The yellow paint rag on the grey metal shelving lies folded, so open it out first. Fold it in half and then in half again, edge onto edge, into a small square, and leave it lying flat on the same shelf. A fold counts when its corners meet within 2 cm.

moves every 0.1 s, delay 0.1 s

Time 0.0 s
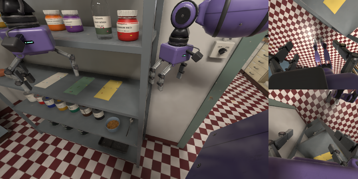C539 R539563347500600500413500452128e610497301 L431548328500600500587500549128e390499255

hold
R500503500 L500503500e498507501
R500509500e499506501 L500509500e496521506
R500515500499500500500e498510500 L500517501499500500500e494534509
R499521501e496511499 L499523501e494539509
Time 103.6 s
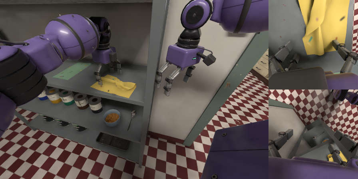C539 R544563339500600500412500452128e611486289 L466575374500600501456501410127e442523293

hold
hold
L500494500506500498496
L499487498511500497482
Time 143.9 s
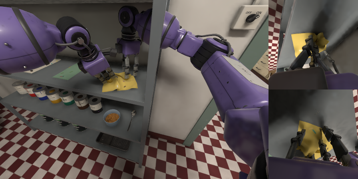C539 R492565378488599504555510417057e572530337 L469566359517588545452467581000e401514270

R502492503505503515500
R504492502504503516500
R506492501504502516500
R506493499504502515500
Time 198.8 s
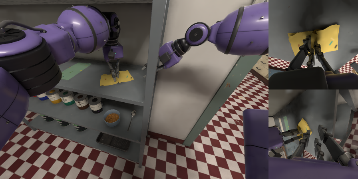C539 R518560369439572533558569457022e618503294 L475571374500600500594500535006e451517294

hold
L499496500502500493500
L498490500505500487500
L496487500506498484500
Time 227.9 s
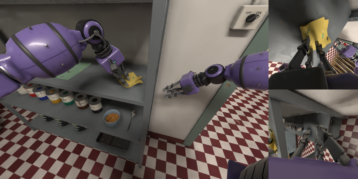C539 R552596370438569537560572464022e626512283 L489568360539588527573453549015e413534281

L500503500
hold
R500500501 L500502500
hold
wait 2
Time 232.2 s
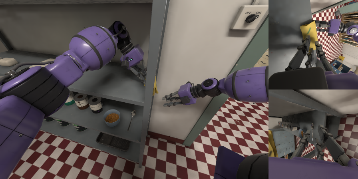C539 R553612367438569537560572464022e627520286 L520568363556582490581443486014e449534295

L512502496500502500500
hold
hold
hold
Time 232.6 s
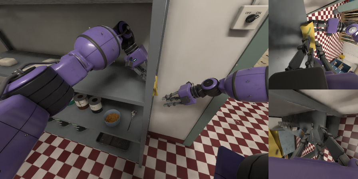C539 R553612367438569537560572464022e627520286 L523568362556582490580443484014e450534295

hold
hold
hold
hold
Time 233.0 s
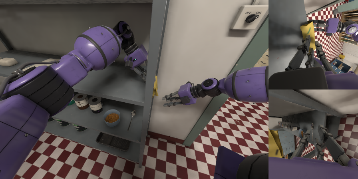C539 R553612367438569537560572464022e627520286 L523568362556582490580443484014e450534295

hold
hold
hold
hold
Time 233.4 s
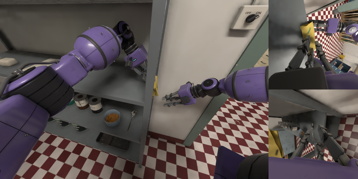C539 R553612367438569537560572464022e627520286 L523568362556582490580443484014e450534295

hold
hold
hold
hold
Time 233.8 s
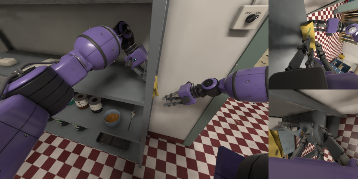C539 R553612367438569537560572464022e627520286 L523568362556582490580443484014e450534295

hold
hold
hold
hold
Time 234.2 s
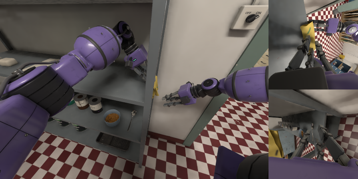C539 R553612367438569537560572464022e627520286 L523568362556582490580443484014e450534295

hold
R499494500 L496502502
R498487499 L491502503
R497485499 L487501504500499500500
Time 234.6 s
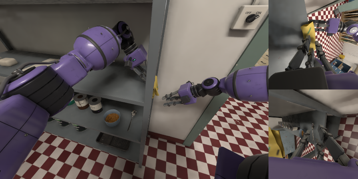C539 R552609367438569537560572464022e627519285 L521568362556582489580443484014e450534295

R496486499 L486501504
R497485499 L487501504500499500500
R497485499 L488500504
R497486499 L488500503500499500500
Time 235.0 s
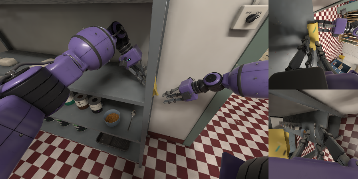C539 R551602366438570537560572464022e628516282 L515569364557582490581443485014e447534294

R498487499 L487500504
R498492499 L487500504
L488499504500499501500
L488500503
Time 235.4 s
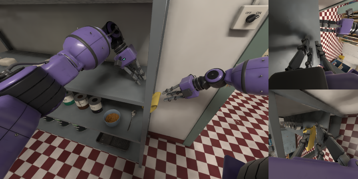C539 R550599366438570537560572464022e628515281 L510569366556582491581443487015e445534294

L489500503500499500500
R500499500 L493500502
hold
hold
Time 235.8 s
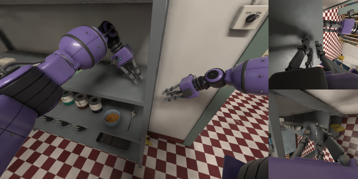C539 R550599366438569537560572464022e628515281 L507568367557582491581443487015e444534294

hold
hold
hold
hold
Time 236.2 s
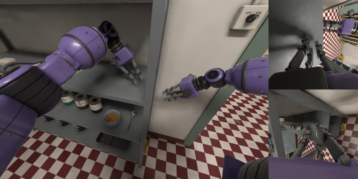C539 R550599366438569537560572464022e628515281 L506569367557582491581443487015e444533294

hold
hold
hold
hold
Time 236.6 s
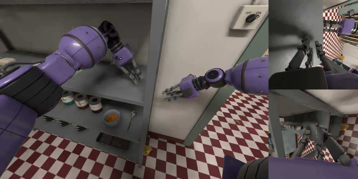C539 R550599366438569537560572464022e628515281 L507568367557582491581443487015e444533294

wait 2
R502513497499502499505 L497492499501498499500
R504526493499504497512 L493484498502495498500
R505534490499504495500 L486483496503491496500
R506538489499505494518 L482487493504488494504
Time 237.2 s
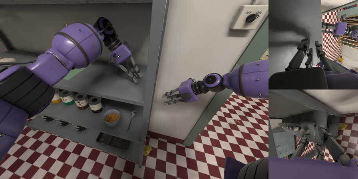C539 R552608364443572539561569461024e626514284 L503563366559581498580441492015e435534291

R505540490498505495500 L479490492505486492500
R505540491498504495509 L479491492505485492506
R504534493499503495500 L482493492504487494500
R502528494499503497500 L485494493503490495500
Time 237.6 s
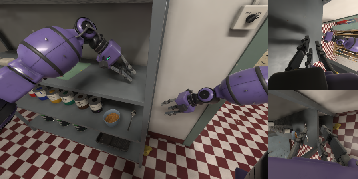C539 R554625360451577540563564456045e620512296 L495559362565574518575433504021e415541282

R501525495498503497504 L487495494502491495500
R501529495498502496500 L484494491502489495500
R501537494498503496503 L478493487502486495504
R501541493498503496500 L474492485502484495500
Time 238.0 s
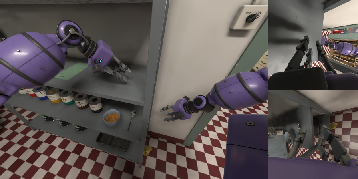C539 R553638357456580540564560451052e615516305 L487557358565568533568428514025e402545273

R500541492498503496504 L474492484501484495500
R501541492498503496500e488528519 L474492483501484495500
R500542492498503495504e486529519 L474492483501484494504
R500542492498504495500e482528521 L474492484502484494500
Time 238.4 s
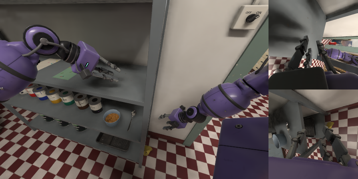C539 R553657354462584539565554447060e609529314 L475553351560562550556422529029e389546258

R499541493498504496504e477527522 L473491484502483495500
R499540493498503496500 L472493483501484495500
R499540493498503496504 L471491482501485495506
R500541491498503496500 L468493479501486495500
